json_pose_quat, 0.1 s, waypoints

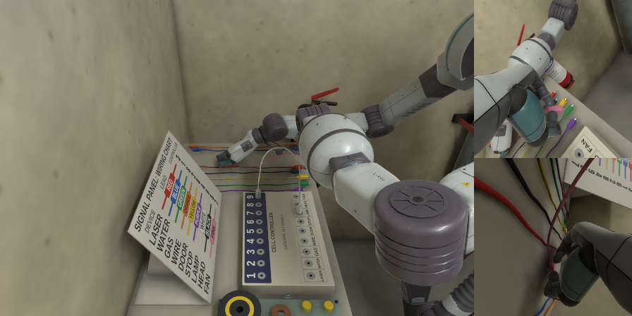R 823 -350 13, 67 -48 -57, 59 81 1, 8, tips 24 38 133, 26 79 135, 9 54 92. L 520 -144 128, 16 -6 -98, 33 95 0, 1, tips 25 -42 133, 27 -72 136, 9 -56 78. Base. Camera 703 747 761, 5 -83 -56, -100 -4 -3
{"right": {"position": [0.823, -0.350, 0.013], "rotation": [0.441, 0.277, 0.842, -0.139], "gripper": 0.008, "thumb": [0.024, 0.038, 0.133], "index": [0.026, 0.079, 0.135], "middle": [0.009, 0.054, 0.092]}, "left": {"position": [0.520, -0.144, 0.128], "rotation": [0.086, 0.164, 0.983, -0.017], "gripper": 0.001, "thumb": [0.025, -0.042, 0.133], "index": [0.027, -0.072, 0.136], "middle": [0.009, -0.056, 0.078]}, "base": [0.000, 0.000, 0.000]}

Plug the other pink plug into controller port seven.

{"right": {"position": [0.823, -0.350, 0.008], "rotation": [0.439, 0.271, 0.846, -0.136], "thumb": [0.024, 0.038, 0.134], "index": [0.027, 0.079, 0.135], "middle": [0.009, 0.054, 0.093]}, "left": {"position": [0.519, -0.143, 0.128], "rotation": [0.083, 0.164, 0.983, -0.014], "gripper": 0.000, "thumb": [0.026, -0.048, 0.131], "index": [0.028, -0.066, 0.133], "middle": [0.009, -0.056, 0.079]}, "base": [0.000, 0.000, 0.001]}
